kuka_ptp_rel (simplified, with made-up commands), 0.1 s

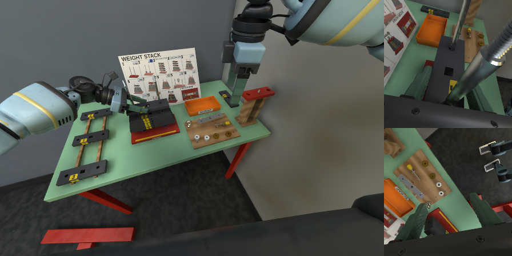R joints 138 34 -85 96 108 -104 -14, 498 -159 321, 0 0 -100, -98 19 0, 74. L joints 108 37 -85 63 -43 57 -73, 671 147 159, 16 -83 -53, -98 -19 0, 56. Torso joints 379. Base. Head -7 49. Camera 203 -9 519, 65 -8 -75, -12 -99 0

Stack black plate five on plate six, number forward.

R: PTP_REL {A1 0.02, A2 0.02, A3 0.01, A4 0.06, A5 0.02, A6 0.00, A7 0.04}
L: PTP_REL {A1 -0.68, A2 -0.09, A3 0.13, A4 -0.21, A5 -0.03, A6 -0.22, A7 -0.61}
L: GRIP(45.8)
